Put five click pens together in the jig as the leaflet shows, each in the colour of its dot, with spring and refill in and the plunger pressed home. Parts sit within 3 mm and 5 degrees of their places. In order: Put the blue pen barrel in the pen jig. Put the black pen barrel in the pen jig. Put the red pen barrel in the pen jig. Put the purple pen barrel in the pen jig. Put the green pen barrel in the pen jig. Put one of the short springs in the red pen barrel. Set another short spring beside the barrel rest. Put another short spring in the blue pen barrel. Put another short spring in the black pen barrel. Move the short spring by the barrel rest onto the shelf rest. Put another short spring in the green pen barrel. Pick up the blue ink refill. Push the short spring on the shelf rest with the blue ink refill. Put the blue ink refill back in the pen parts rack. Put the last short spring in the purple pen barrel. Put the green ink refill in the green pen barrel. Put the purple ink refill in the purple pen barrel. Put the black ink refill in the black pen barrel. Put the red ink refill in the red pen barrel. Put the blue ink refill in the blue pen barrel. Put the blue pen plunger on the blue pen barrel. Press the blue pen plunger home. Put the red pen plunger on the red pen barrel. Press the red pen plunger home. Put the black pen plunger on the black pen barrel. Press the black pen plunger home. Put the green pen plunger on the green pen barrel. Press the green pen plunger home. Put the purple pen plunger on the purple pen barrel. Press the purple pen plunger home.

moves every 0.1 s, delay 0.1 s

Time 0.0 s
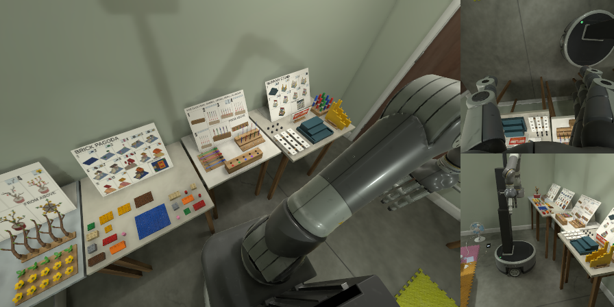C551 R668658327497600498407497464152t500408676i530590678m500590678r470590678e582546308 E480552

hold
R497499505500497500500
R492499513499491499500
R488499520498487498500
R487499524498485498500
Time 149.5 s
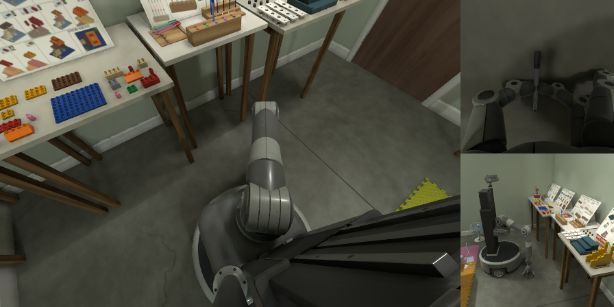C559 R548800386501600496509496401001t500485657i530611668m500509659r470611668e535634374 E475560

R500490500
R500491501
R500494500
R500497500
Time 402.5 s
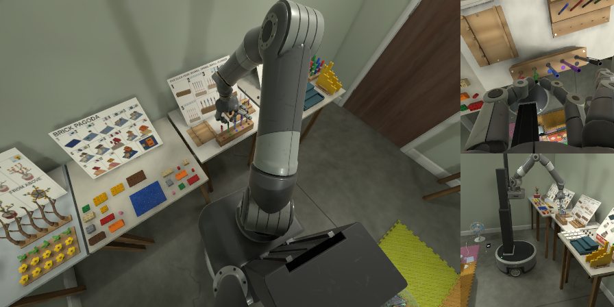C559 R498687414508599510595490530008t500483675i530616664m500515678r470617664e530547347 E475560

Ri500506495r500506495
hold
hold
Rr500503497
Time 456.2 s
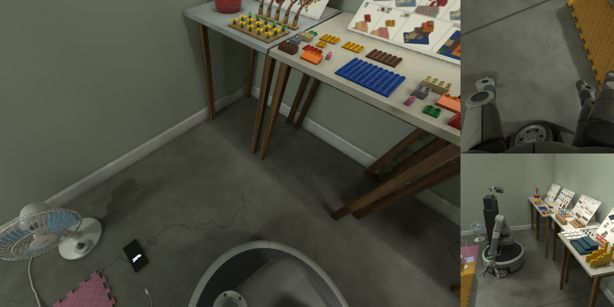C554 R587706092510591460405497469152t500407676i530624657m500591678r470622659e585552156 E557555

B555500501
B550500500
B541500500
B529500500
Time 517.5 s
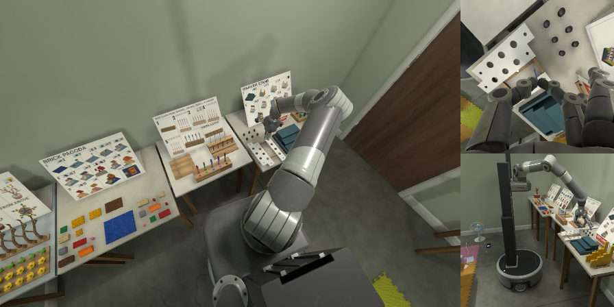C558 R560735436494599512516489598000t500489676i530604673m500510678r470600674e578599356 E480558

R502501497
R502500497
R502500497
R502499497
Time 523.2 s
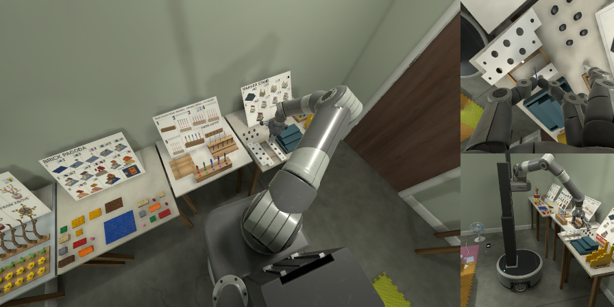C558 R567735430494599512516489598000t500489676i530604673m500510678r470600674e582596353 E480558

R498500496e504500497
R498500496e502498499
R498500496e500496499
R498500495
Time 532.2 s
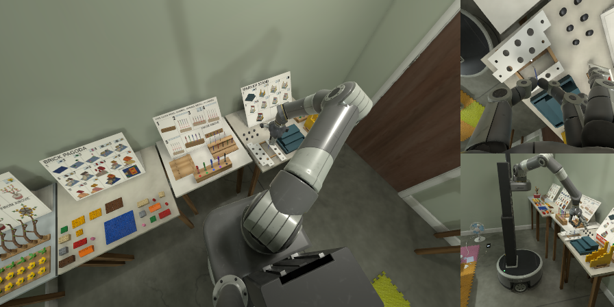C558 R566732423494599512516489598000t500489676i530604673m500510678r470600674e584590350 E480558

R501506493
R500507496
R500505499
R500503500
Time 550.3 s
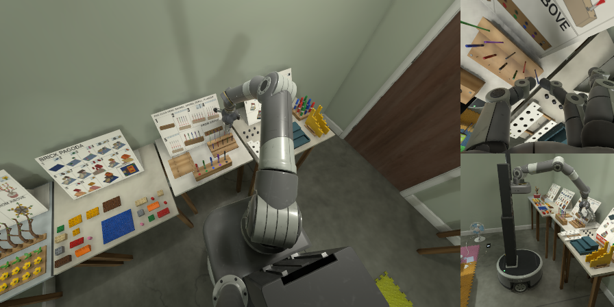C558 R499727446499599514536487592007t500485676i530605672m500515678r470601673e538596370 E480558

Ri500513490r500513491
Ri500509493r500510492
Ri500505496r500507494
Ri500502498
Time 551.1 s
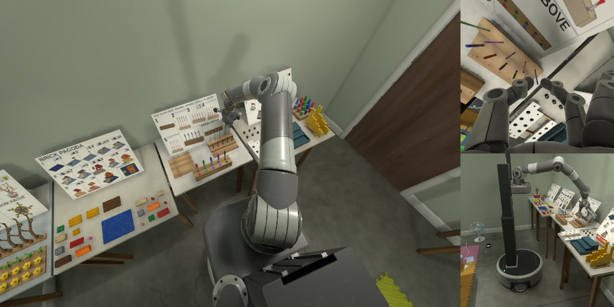C558 R499727446499599514536487592012t500481676i530622660m500516678r470624657e538596370 E480558

R500493500
R500487500
R500481499i500503497
R502479499
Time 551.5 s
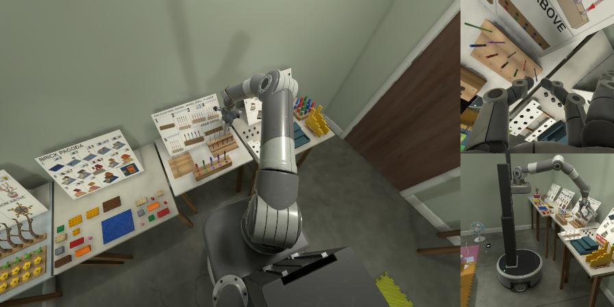C558 R499723446499599514536487592012t500481676i530622660m500516678r470624657e538593370 E480558

R505479499
R508483499
R510489497
R507495497
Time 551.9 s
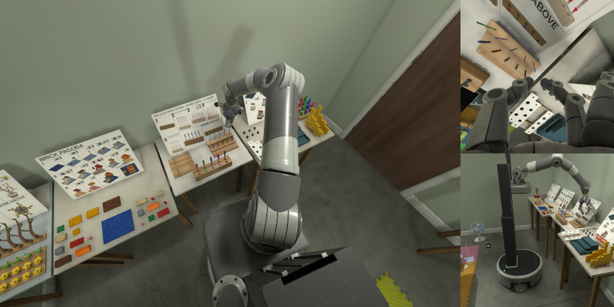C558 R501715446499599515536487592012t500481676i530621660m500516678r470624657e540586367 E480558

Ri500503497
hold
hold
Rt500497501i500505496m500503501
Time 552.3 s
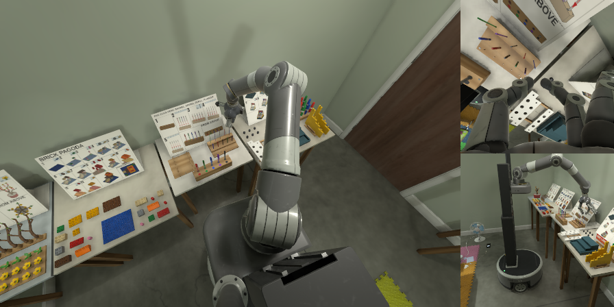C558 R503714445499599514536487592012t500481676i530620661m500516678r470624657e541585367 E480558

Rt500481506m500519505
Rt500460507m500545506
Rt500439502m500561501
Rt500445496m500556494
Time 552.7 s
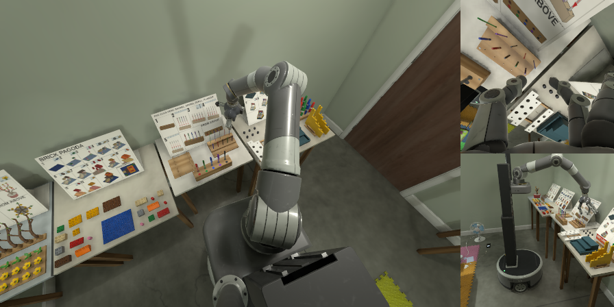C558 R503714445499599514536487592064t500458683i530625657m500545685r470624657e541585367 E480558

Rt500462493
Rt500479493
Rt500487495
Rt500492497
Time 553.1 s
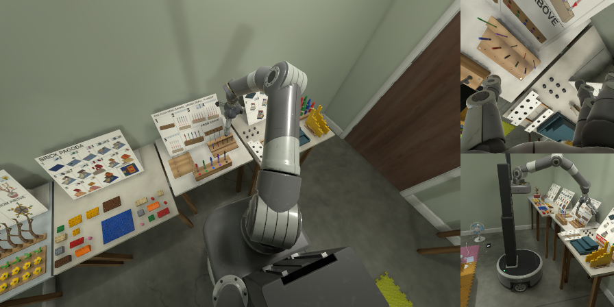C558 R503714445499599514536487592152t500412677i530625657m500590678r470624657e541585367 E480558

R504500499500499500500t500504499m500492500
R513500498500495500500t500511500m500488500
R522500497500492500500t500512500m500488500
R527500496499491499500t500510499m500489499
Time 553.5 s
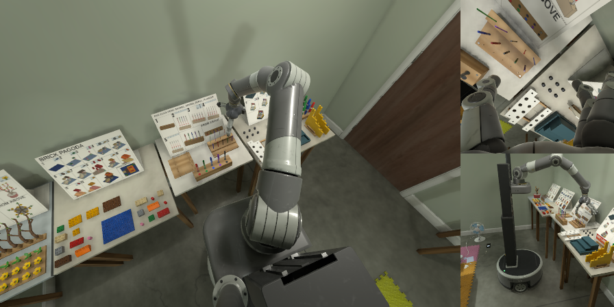C558 R506714444499599514531487594141t500416676i530625657m500580678r470624657e543585366 E480558

R529501494499490499500t500508500m500489500
R529501494500489499500t500507500m500488500e525499493
R530501494500489499500t500507500m500488500
R530501492499489500500t500507500m500488500
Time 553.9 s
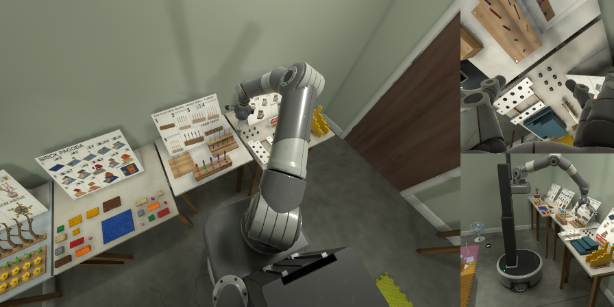C558 R517714442498599514518487598121t500424676i530625657m500569678r470624657e552584364 E480558

R529501492500489500500t500507499m500488500
R527502492500490499500t500508499m500488500
R525503493499490499500t500509500m500488499
R524503493499489499500t500509500m500488493
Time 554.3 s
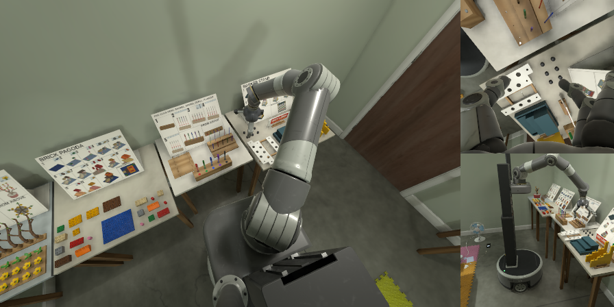C557 R531715438496599513499487599095t500434676i530625657m500552678r470624657e561583360 E480558

R524504492500489499500t500510500m500488488
R524506492500490499500t500510500m500487484
R524507492500490499500t500510500m500489489
R524508492499489499500t500509499m500490494
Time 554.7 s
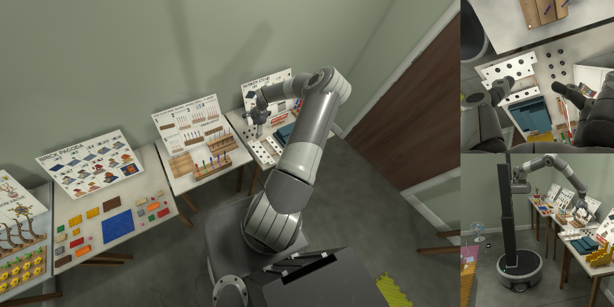C557 R541718435496599512483488598068t500444676i530625657m500535664r470624657e568584358 E480558

R524510491499490499500t500511492m500491498
R525512491500491500500t500512487m500487499e519509493
R526513491500492500500t500512484m500494500e519510492
R526514491500494499500t500512488m500495500e516510493
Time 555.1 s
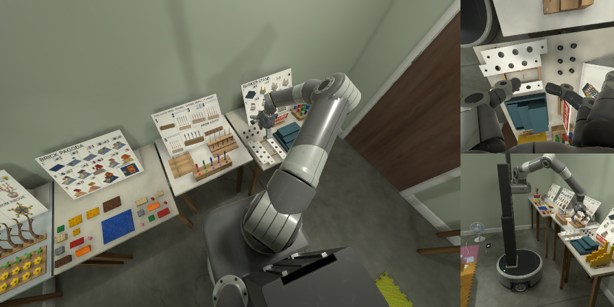C558 R552723431495599511468488594041t500458667i530625657m500523660r470624657e576587354 E480558

R524514491500496499500t500509493m500497500
R520512494t500507498
R516510495t500505500
R511508496t500505501
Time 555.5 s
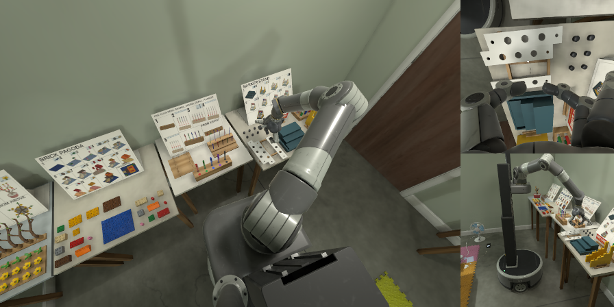C558 R562728428495599510463489592026t500469657i530625657m500519660r470624657e582591352 E480558

R508505498t500507501
Rt500506500
Rt500505500
Rt500500499i500499500m500499499
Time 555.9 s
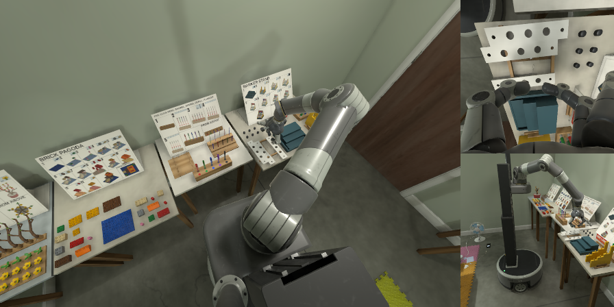C558 R565730427495599510463489592020t500476658i530625657m500519660r470624657e584592351 E480558

Rt500502499i500497503m500495498r500497503
R500502500t500500499i500499500m500498499r500500501
R500508500t500503499i500497503m500496498r500497503e500508500
R500516500t500502500i500500499m500503501r500501499e501517500
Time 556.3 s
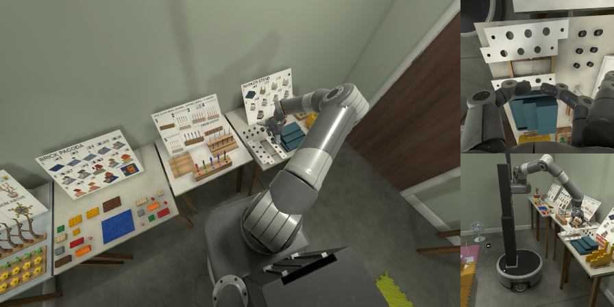C558 R565730427495599510463489592015t500477657i530624657m500516659r470624658e584592351 E480558

R499522499i500505496e500522501
R500524500t500501501i500505496r500503497e499523501
R500524500i500503497r500504497e500523501
R500520500i500502498e500520500
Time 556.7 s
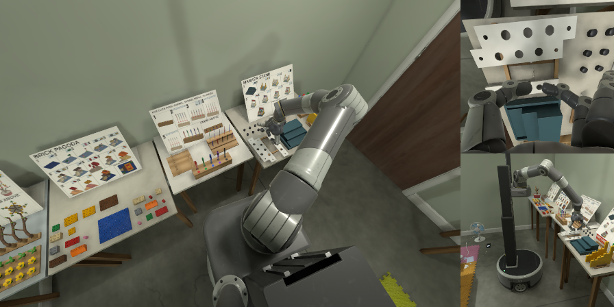C558 R564731427495599510463489592016t500479658i530622659m500518660r470622660e584593351 E480558

R500518500r500502498e500518499
R500515499r500501499e500517498
R500508500i500501499
R500501500
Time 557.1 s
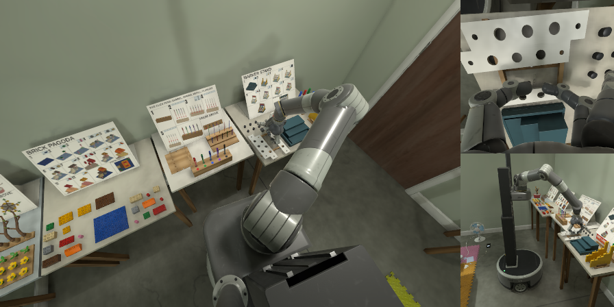C558 R564730426495599510463489592016t500479658i530624658m500519660r470625657e584592351 E480558

hold
hold
hold
hold
hold
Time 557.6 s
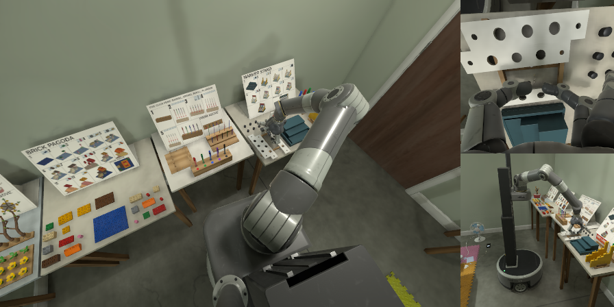C558 R564730427495599510463489592016t500479658i530625657m500519660r470625657e584592351 E480558

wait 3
R500504499
R500509499
R501512499
R501511499
R501509499
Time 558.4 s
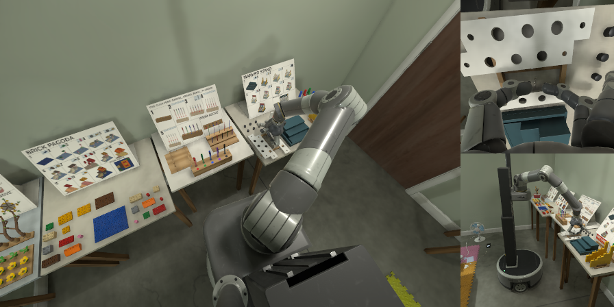C558 R565734426495599510463489592016t500479658i530625657m500519660r470625657e584595352 E480558

R500508500
hold
hold
hold
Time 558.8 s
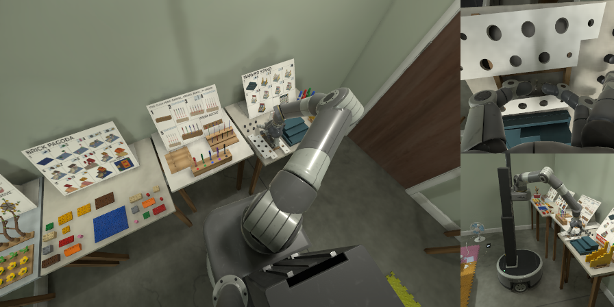C558 R565737426495599510463489592016t500479658i530625657m500519660r470625657e583597352 E480558

hold
R500500500
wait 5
R500503500e501505499
R500507500e501509499
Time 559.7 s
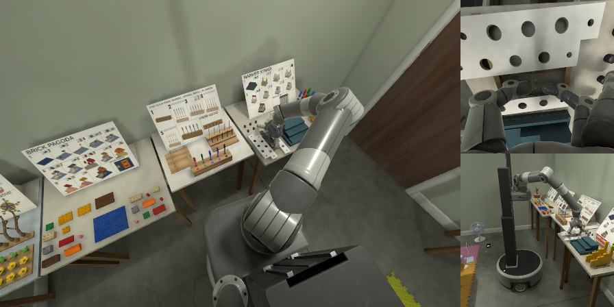C557 R565737426495599510463489592016t500479658i530625657m500519660r470625657e584597352 E480558

R500509499
hold
R500502500
hold
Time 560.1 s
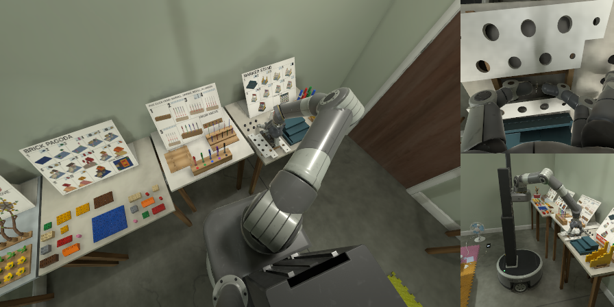C557 R565737426495599510463489592016t500479657i530625657m500519660r470625657e584597352 E480558

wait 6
R500502500t500504501m500495501
R500503500m500495500
Rm500495500
R500503501t500503501m500495500
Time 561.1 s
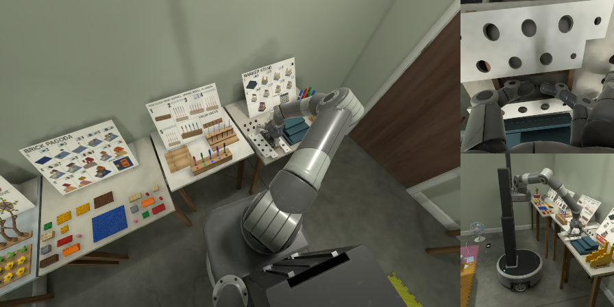C557 R565737426495599510463489592009t500482657i530625657m500515660r470625657e584597353 E480558

Rt500503501m500495500
Rm500495500
Rt500503501m500495500
Rt500503501
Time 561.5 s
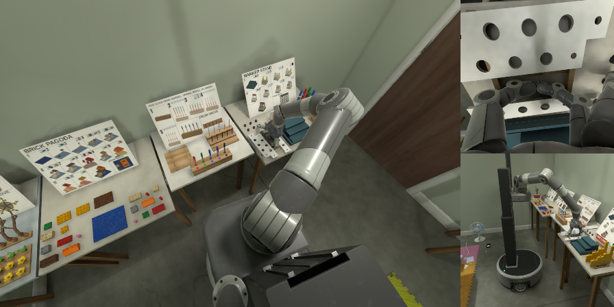C557 R565737426495599510463489592001t500485657i530625657m500509660r470625657e584597353 E480558

R499503501t500503501
Rt500504501
Rt500499500m500498499
Rt500501499i500497503m500495497r500497503
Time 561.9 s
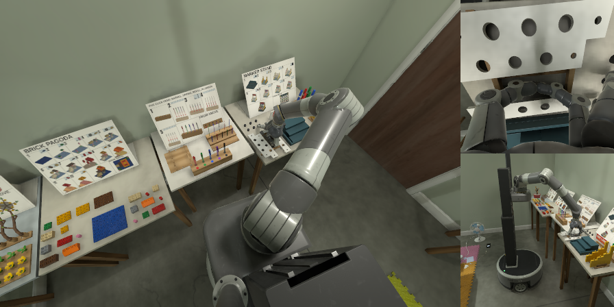C557 R565737426495599510463489592000t500488658i530625657m500508661r470625657e584597353 E480558

Ri500493506m500494496r500493506
Ri500493506
Ri500492506m500495498r500492506
Ri500492506r500492506
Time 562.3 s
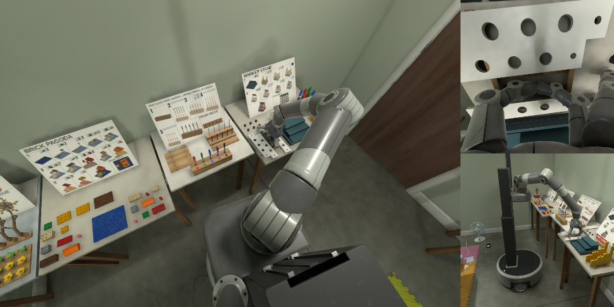C557 R565737426495599510463489592000t500487657i530619662m500507660r470619662e584597353 E480558

Ri500492506r500492506
Ri500492505m500496498r500492505
Ri500493505r500493505
Ri500494503r500494504
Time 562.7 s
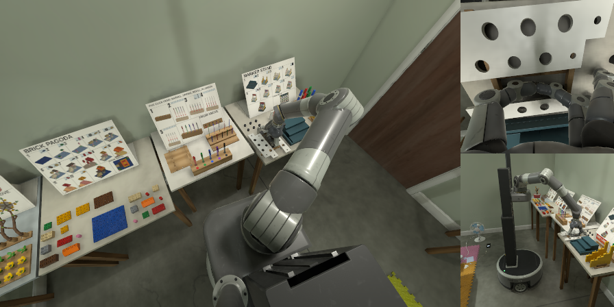C557 R565737426495599510463489592000t500487657i530610668m500507660r470610668e584597353 E480558

Ri500494503r500494503
Ri500496502r500497501
Ri500495503m500495498r500498501
Ri500498501r500498501
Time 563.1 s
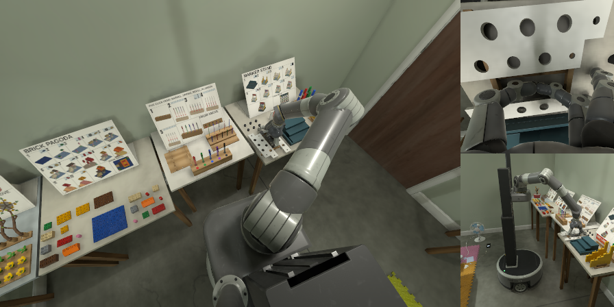C557 R565737427495599511463488592000t500487657i530606671m500507660r470606670e584597352 E480558

Ri500501500r500499500
R500503499i500502499r500501499
Rt500502499r500502499
Ri500501499r500502499
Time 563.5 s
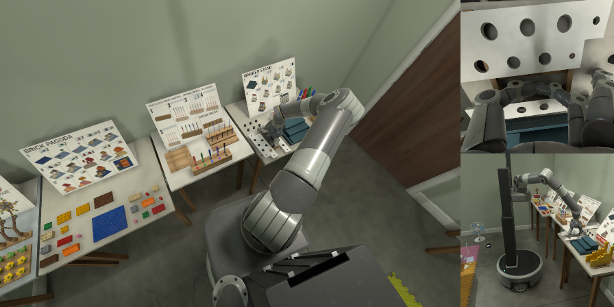C557 R565737427495599511463488592000t500487657i530607670m500505659r470606670e584597352 E480558

Ri500501499r500502499
Ri500501499
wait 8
R500501499
R500500499
R500498500
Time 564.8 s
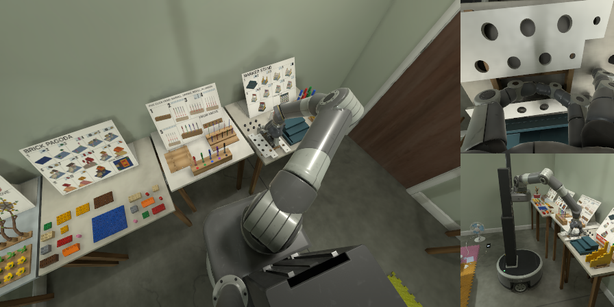C558 R565737426495599510463489592000t500487657i530609669m500505659r470609669e584597352 E480558

R500495500i500499501r500499501
R500492500
R500492500r500498501
R500491500
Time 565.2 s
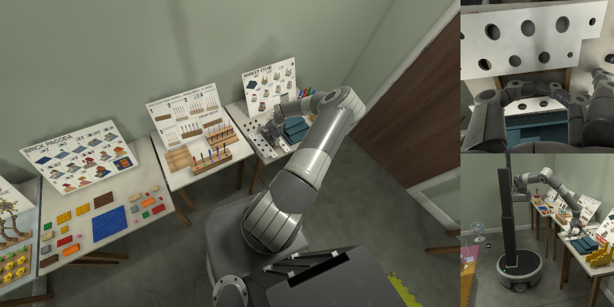C558 R565735426495599510463489592000t500487657i530608670m500505659r470608670e584595352 E480558

R500490500
R500490500
R500492500i500499501
R500493500
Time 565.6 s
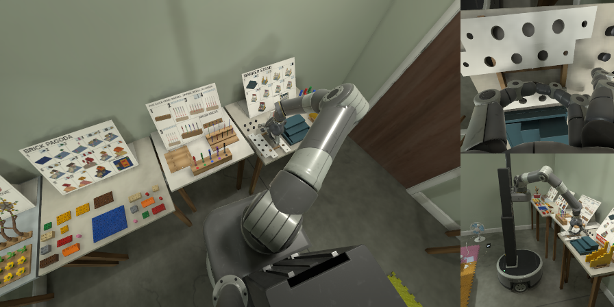C558 R565730426495599510463489592000t500487657i530608670m500505659r470607670e584592351 E480558

R500493500
R500495500t500503499i500500499r500499500
hold
hold
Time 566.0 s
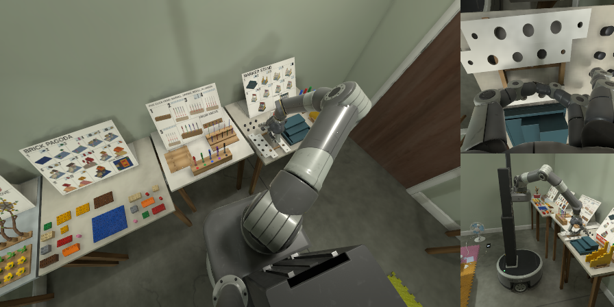C558 R565728426495599510463489592000t500487657i530606670m500505659r470606670e584590350 E480558

Ri500499500m500497498
hold
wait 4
Re507507496
Re513512493
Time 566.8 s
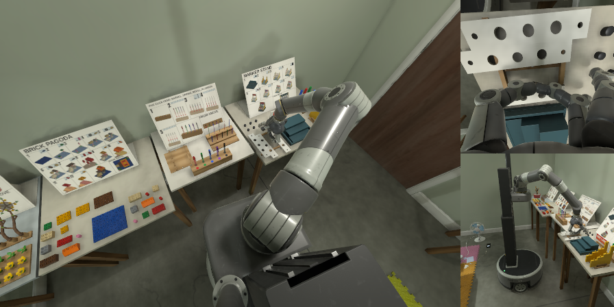C558 R565728426495599510463489592000t500487657i530605670m500505660r470606670e584590350 E480558

Re514513492
Re514513493
Re513513493
R500491500
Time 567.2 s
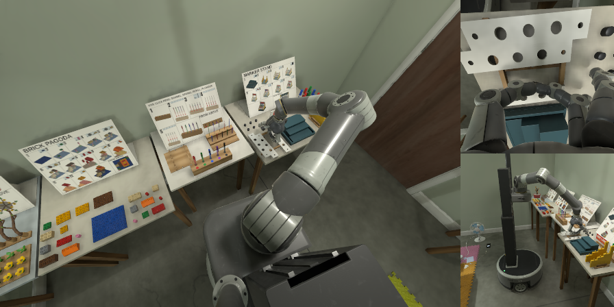C558 R565728426495599510463489592000t500487657i530605670m500505660r470606670e590595347 E480558

R500481499e504491493
R498470500e503483492
R497466499499502501500
R493464498498505504500
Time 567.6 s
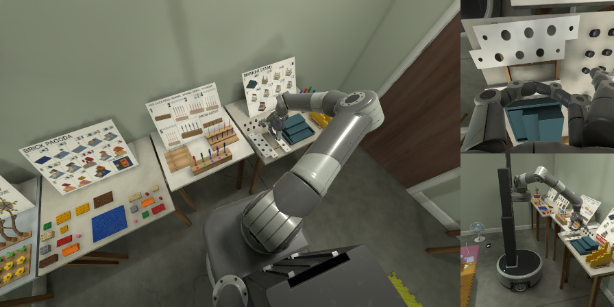C558 R564718426495599510463488592000t500487657i530605670m500505660r470606670e592593344 E480558

R486466494498509506500
R482470492498511508500
R479474490497512509500
R480479491497512510500e508496488
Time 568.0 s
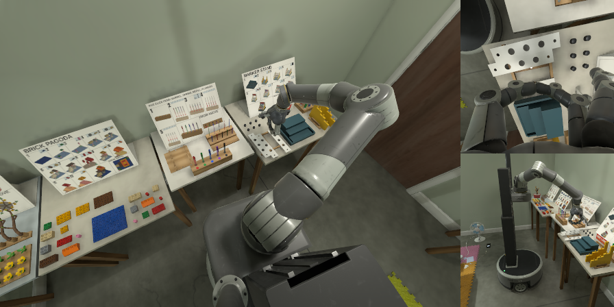C557 R558704424487599509478488597000t500487657i530605670m500505660r470606670e593583339 E480558

R482483494497512510500e510501488
R484486494498512510500
R486487494498512511500
R487488492499512511500
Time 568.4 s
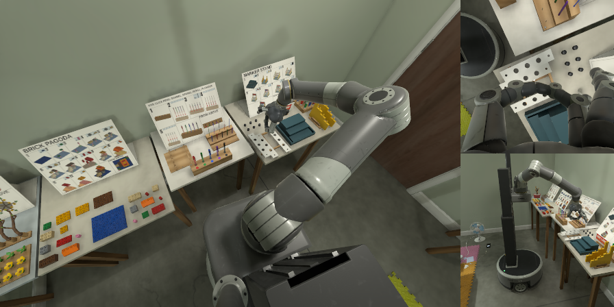C558 R550696421475596510498489599000t500487657i530605670m500505660r470606670e596581334 E480558

R486489492499511512500
R485489492500510512500
R485490491501510512500
R484490490502510512500
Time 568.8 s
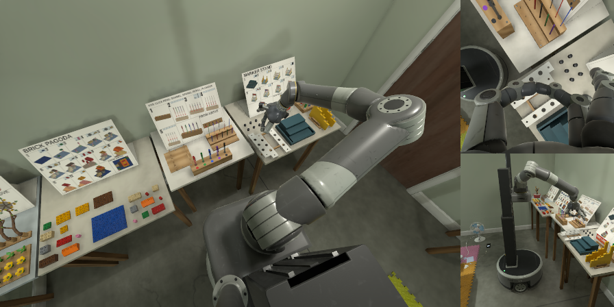C558 R544690417461591514516491598000t500487657i530605670m500505660r470606670e602582327 E480558

R484490491502510513500e518512478
R483491491502510513500e519515477
R482493490503509513500
R481496488504509512500
